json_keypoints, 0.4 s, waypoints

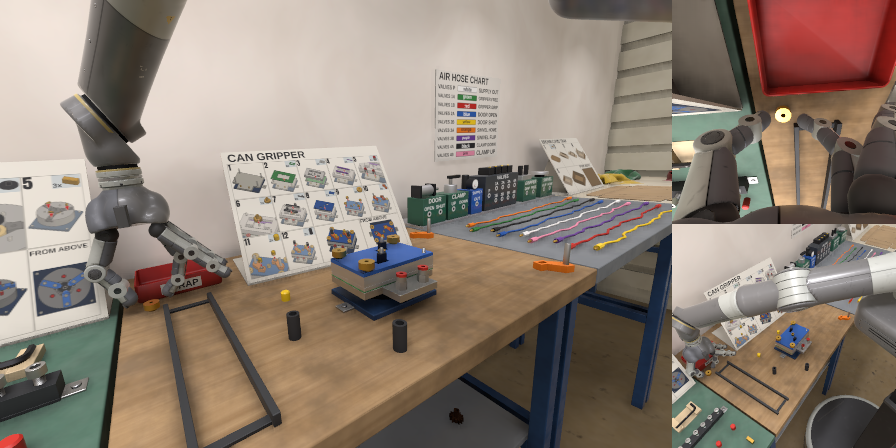R 485 593 39, 1 -3 -100, 23 -97 3, 36, tips 0 -30 176, 30 123 159, 0 29 178, -30 124 158. Base. Camera -57 367 241, 96 -19 -22, -21 -98 -6
{"arm": {"points": [484.2, 596.3, 159.2, 478.6, 619.5, 38.3, 491.7, 565.5, 40.1], "thumb": [0.0, -30.3, 176.3], "index": [30.3, 122.6, 158.9], "middle": [0.0, 28.6, 178.2], "ring": [-30.3, 123.6, 158.0]}, "base": [0.0, 0.0, 0.000]}

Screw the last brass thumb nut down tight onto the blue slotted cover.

{"arm": {"points": [484.5, 596.2, 144.5, 479.1, 619.9, 23.7, 492.2, 565.7, 25.4], "thumb": [0.0, -30.2, 176.2], "index": [30.3, 125.6, 155.9], "middle": [0.0, 28.0, 178.1], "ring": [-30.3, 124.6, 157.5]}}
